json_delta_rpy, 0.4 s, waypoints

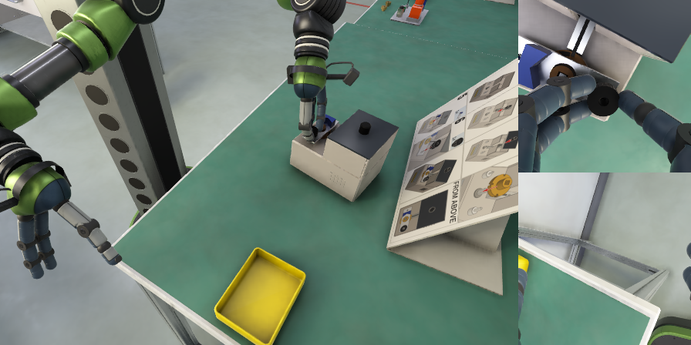R 161 -571 95, 42 -42 -80, -90 -13 -41, 126, tips 0 -75 146, 12 74 147, -12 74 147. L 465 -205 115, 16 -8 -98, -12 -99 6, 18, tips 0 19 145, 12 -16 146, -12 -17 146. Base. Camera 479 -709 522, -16 65 -74, 97 24 0

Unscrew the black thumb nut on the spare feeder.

{"right": {"position": {"x": 0.3, "y": -0.2, "z": -0.2}, "rotation": {"roll": -0.1, "pitch": 0.0, "yaw": 0.0}}, "left": {"position": {"x": 1.3, "y": -0.8, "z": 1.2}, "rotation": {"roll": -5.8, "pitch": 5.4, "yaw": 39.6}, "grip": 0.03, "thumb": {"thumb_x": 0.0, "thumb_y": -6.0, "thumb_z": -2.0}, "index": {"index_x": 0.0, "index_y": 1.0, "index_z": 0.0}, "middle": {"middle_x": 0.0, "middle_y": 3.0, "middle_z": 0.0}}, "base": {"forward": 0.0, "left": -0.1, "turn_left": 0.0}}
